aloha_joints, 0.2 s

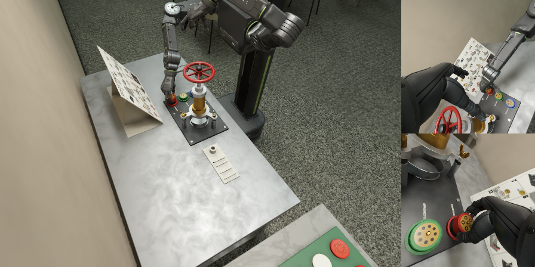R joints 93 4 -108 77 74 -41 39, 555 133 56, 0 0 -100, 70 72 0, 39, tips 13 13 105, 21 64 105, 5 64 106, -8 36 47, -18 35 43. L joints 150 53 -105 113 113 -76 38, 413 154 408, 0 0 -100, -91 41 0, 81, tips 13 11 103, 20 -89 105, 5 -90 105, -8 -34 56, -18 -33 50. Torso joints 589. Base. Camera 827 997 916, -28 -53 -80, -89 46 0
[2.611, 0.922, -1.837, 1.981, 1.976, -1.334, 0.655, 1.00, 0.013, 0.011, 0.103, 0.020, -0.089, 0.105, 0.005, -0.090, 0.105, -0.008, -0.034, 0.056, -0.018, -0.033, 0.050, 1.618, 0.066, -1.887, 1.339, 1.288, -0.720, 0.676, 0.48, 0.013, 0.013, 0.105, 0.021, 0.064, 0.105, 0.005, 0.064, 0.106, -0.008, 0.036, 0.047, -0.018, 0.035, 0.043, 0.589, 0.000, 0.000, 0.000]

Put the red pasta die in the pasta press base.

[2.611, 0.922, -1.837, 1.981, 1.976, -1.334, 0.655, 1.00, 0.013, 0.011, 0.103, 0.020, -0.089, 0.104, 0.005, -0.089, 0.105, -0.008, -0.034, 0.055, -0.018, -0.033, 0.050, 1.610, 0.064, -1.889, 1.329, 1.286, -0.714, 0.670, 0.30, 0.014, 0.032, 0.101, 0.019, 0.054, 0.103, 0.005, 0.053, 0.103, -0.008, 0.035, 0.047, -0.018, 0.035, 0.043, 0.589, 0.000, 0.000, 0.000]
